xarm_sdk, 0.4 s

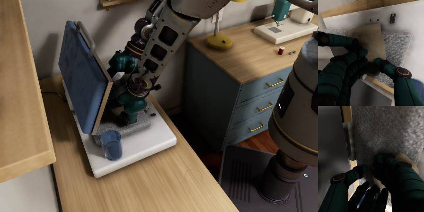R 915 155 903, 40 41 -82, -57 -59 -57, 19, tips 0 -25 231, 37 23 235, 0 23 234, -37 23 234. L 826 210 907, 47 -28 -84, -57 62 -53, 22, tips 0 27 232, 37 -23 235, 0 -23 234, -37 -23 234. Camera 441 861 1625, 23 -69 -69, -95 -31 -1
right.set_servo_cartesian([914.5, 154.8, 903.0, -145.0, 0.0, -43.8])
right.set_gripper_position(80)
right.move_thumb(0.0, -24.8, 231.4)
right.move_index(36.8, 22.8, 234.5)
right.move_middle(0.0, 22.6, 234.5)
right.move_ring(-36.8, 22.5, 234.4)
left.set_servo_cartesian([826.4, 210.1, 906.6, -147.7, 7.6, -132.6])
left.set_gripper_position(91)
left.move_thumb(0.0, 26.7, 232.4)
left.move_index(36.8, -23.4, 235.0)
left.move_middle(0.0, -23.2, 234.3)
left.move_ring(-36.8, -23.0, 234.3)

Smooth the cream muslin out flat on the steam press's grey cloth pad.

right.set_servo_cartesian([922.5, 150.7, 900.4, -144.7, -0.2, -45.4])
right.set_gripper_position(84)
right.move_thumb(0.0, -25.3, 231.6)
right.move_index(36.9, 23.2, 234.6)
right.move_middle(0.0, 23.0, 234.6)
right.move_ring(-36.9, 23.0, 234.6)
left.set_servo_cartesian([824.8, 210.8, 903.2, -147.8, 7.6, -132.6])
left.set_gripper_position(120)
left.move_thumb(0.0, 33.6, 234.1)
left.move_index(36.9, -23.2, 235.0)
left.move_middle(0.0, -23.3, 234.2)
left.move_ring(-36.9, -23.1, 234.3)
